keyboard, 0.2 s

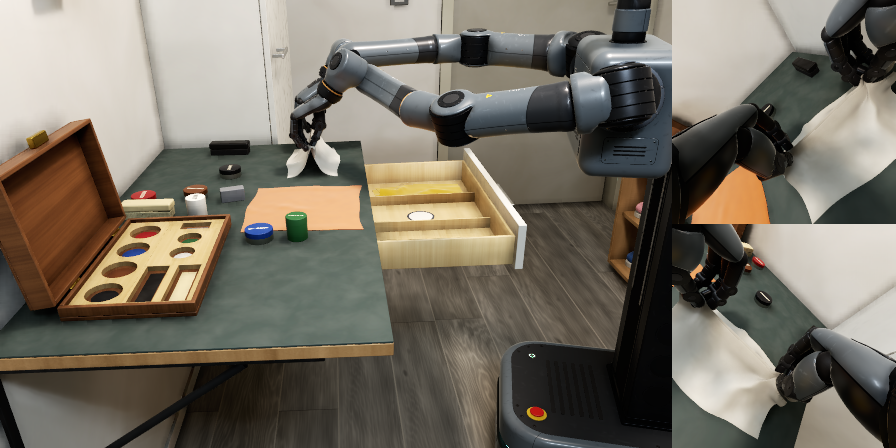R -87 419 1593, -1 100 0, -98 -1 -19, 0, tips 16 43 121, 24 57 124, 6 56 124, -13 52 121. L -86 419 1427, -1 100 0, 99 1 -16, 0, tips 17 -40 121, 24 -56 124, 6 -56 124, -13 -50 121. Base. Camera 1296, -2 41 91, 100 4 0

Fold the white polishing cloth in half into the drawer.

R> d2 r5 w1 L> d2 r6
